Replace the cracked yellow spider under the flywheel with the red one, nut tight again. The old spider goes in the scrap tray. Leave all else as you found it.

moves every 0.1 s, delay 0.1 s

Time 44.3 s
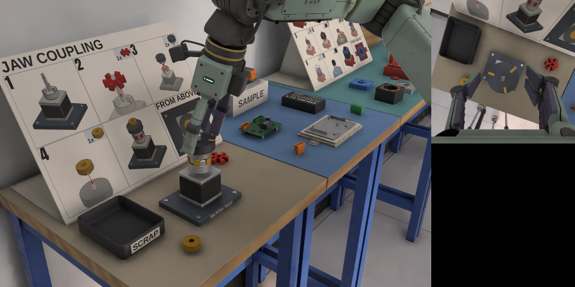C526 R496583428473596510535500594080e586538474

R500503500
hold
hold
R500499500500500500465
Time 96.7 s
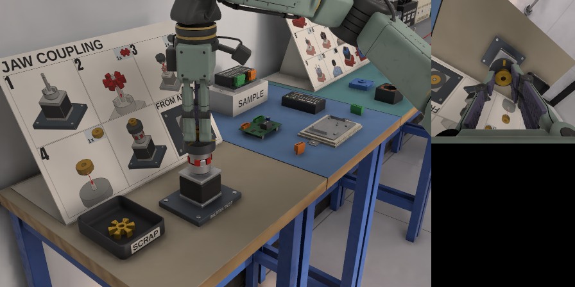C526 R495578429500600500480500402028e572540471

R499500500500553500500
R499500500500553500500e502492497
R499500500500554500500e501495498
R499500501500553500500e499500500
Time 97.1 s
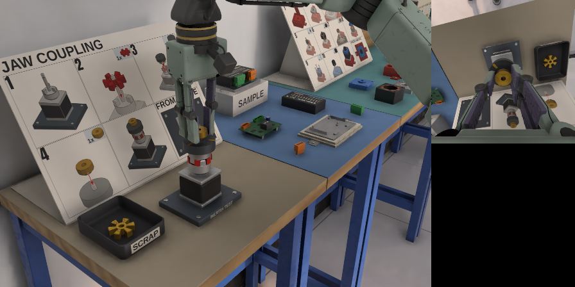C526 R495578428500600500415500448028e575533469

R500500501500554500500e499501500
R500500501500553500500e498502500
R500500501500552499500e500499499
R500500501500554500500e499500500
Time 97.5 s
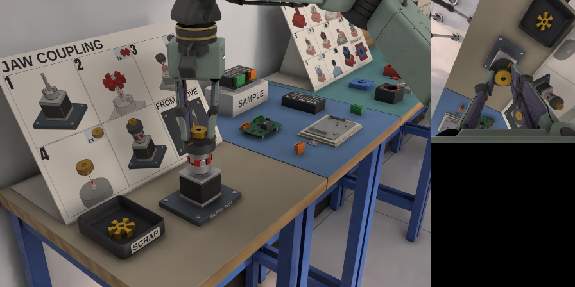C526 R495578428500600500403500524028e575533469

R500500501500554500500e498503501
R500500501500553499500e499501500
R500500501500553499500e499500500
R500500501500552500500e500499500
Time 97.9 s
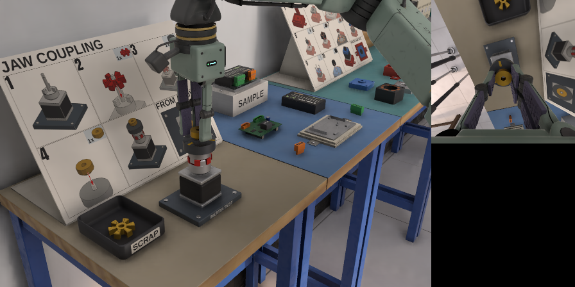C526 R495578428500600500452500588028e575533469

R501500501500553500500e501500500
R501500501500554500500e501499499
R501500501500554499500e499503501
R501500501500554500500e500499500
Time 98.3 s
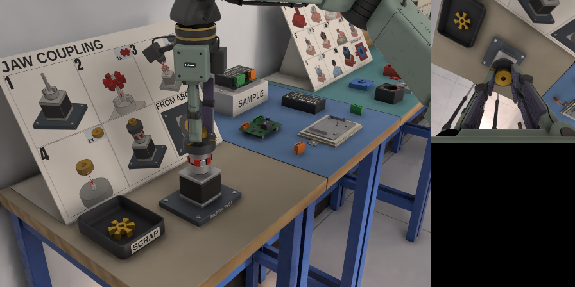C526 R495578428500600500529500596028e575533469

R501500500500554500500e500501501
R501500500500554500500e500501500
R501500500499554500500e500502501
R501500500499552500500e501499500
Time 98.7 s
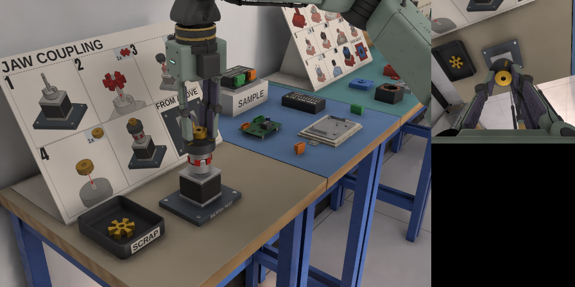C526 R495578428500600500590500544028e575533469

R501500500500553500500e500500500
R501500500500553500500
R501500500500550500500e505486494
R500500500500531500500
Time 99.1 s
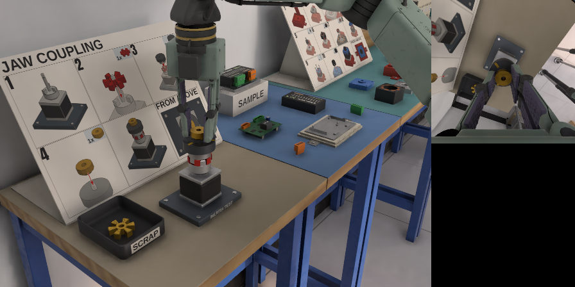C526 R495578429500600500594500466028e576531468

R500500500500510500500
hold
hold
R500500500500500500514
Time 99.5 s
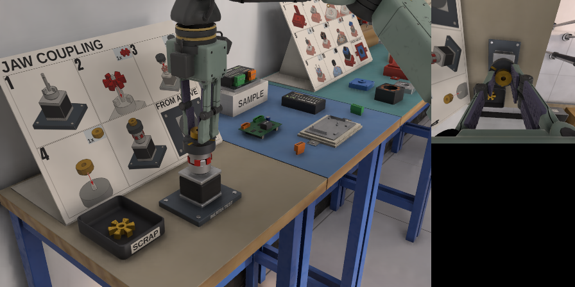C526 R495578429500600500581500441028e577529467

R500500500500500500509
hold
hold
R500500500500488500500
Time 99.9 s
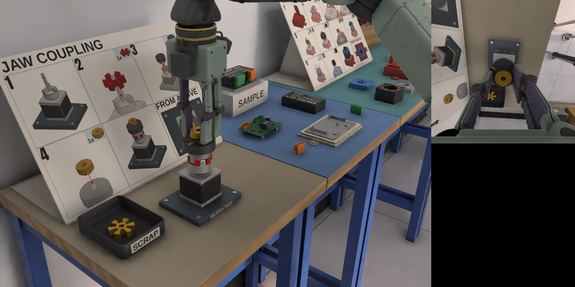C526 R495578429500600500581500441037e577529467

R500500499500466500500
R500500499500451500500
R500500500500448500500e491522508
R500500500500447500500
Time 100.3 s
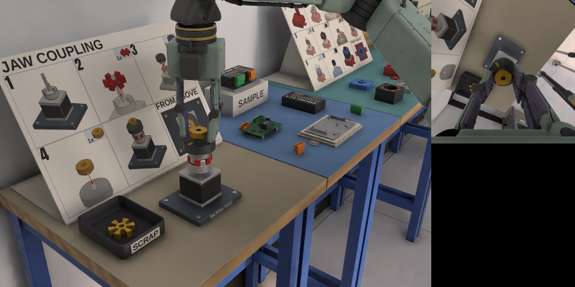C526 R495578428500600500600500491037e575533469

R500500500500447500500
R500501500500446500500e496509502
R500501500500447500500
R500500500500447500500e498503500
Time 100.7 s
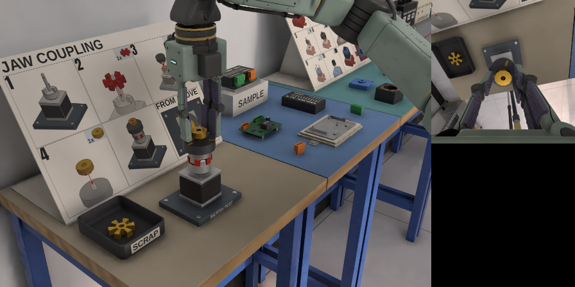C526 R495578428500600500576500565037e572541471

R500500500500446500500e500498499
R500499500500447500500e501497499
R500500500500446501500e501498500
R500500500500447501500e501499500
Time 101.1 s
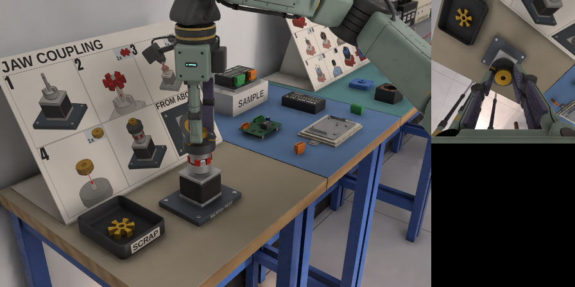C526 R495578428500600500504500600037e571541471

R500500501500448500500e501499500
R500500500500446500500
R500500500500446500500e499500500
R500500500500446500500e501499500
